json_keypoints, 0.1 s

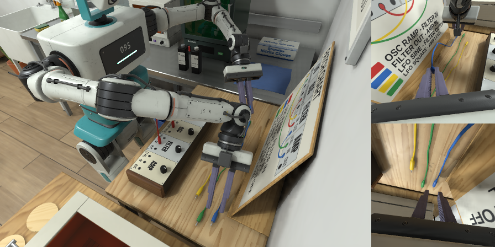R 581 -224 58, 9 -63 -77, 99 15 0, 26. L 551 119 126, 44 -63 -64, -82 -57 0, 10. Base. Camera 674 -510 657, -38 62 -69, 87 49 -4
{"right": {"points": [570.2, -148.3, 150.6, 558.6, -227.6, 58.4, 604.1, -220.9, 58.4]}, "left": {"points": [498.0, 195.3, 202.3, 538.6, 110.7, 126.1, 563.3, 127.9, 126.0]}, "base": [0.0, 0.0, 0.000]}

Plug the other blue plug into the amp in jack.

{"right": {"points": [574.0, -152.3, 136.6, 562.6, -231.6, 44.3, 608.1, -224.9, 44.4]}, "left": {"points": [498.1, 195.3, 202.3, 542.8, 113.5, 126.1, 559.2, 125.0, 126.1]}, "base": [-0.2, 0.0, 0.000]}
